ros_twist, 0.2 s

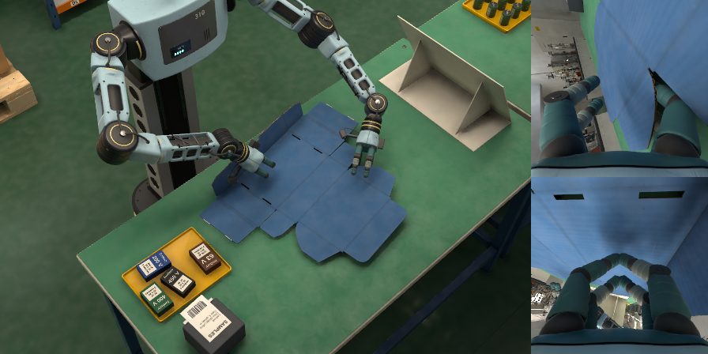R 442 12 856, 19 56 -81, -97 -2 -24, 0, tips 19 -5 130, 19 5 130, -19 5 131, -19 -5 131. L 642 208 853, 49 -76 -43, -24 36 -90, 50, tips 18 33 131, 19 -33 131, -19 -32 131, -19 33 131. Base. Camera 1423 -817 2500, -46 39 -80, 65 76 -1

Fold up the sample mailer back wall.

right_twist: {linear: {x: 0.000, y: 0.001, z: -0.043}, angular: {x: 0.00, y: 0.00, z: 0.00}}
right_gripper: {position: 0.000}
right_thumb: {thumb_x: 0.000, thumb_y: 0.000, thumb_z: 0.000}
right_index: {index_x: 0.000, index_y: 0.000, index_z: 0.000}
right_middle: {middle_x: 0.000, middle_y: 0.000, middle_z: 0.000}
right_ring: {ring_x: 0.000, ring_y: 0.000, ring_z: 0.000}
left_twist: {linear: {x: 0.000, y: 0.000, z: 0.000}, angular: {x: 0.00, y: 0.00, z: 0.00}}
left_gripper: {position: 0.049}
left_thumb: {thumb_x: 0.000, thumb_y: 0.000, thumb_z: 0.000}
left_index: {index_x: 0.000, index_y: 0.000, index_z: 0.000}
left_middle: {middle_x: 0.000, middle_y: 0.000, middle_z: 0.000}
left_ring: {ring_x: 0.000, ring_y: 0.000, ring_z: 0.000}
cmd_vel: {linear: {x: 0.000, y: 0.000}, angular: {z: 0.00}}
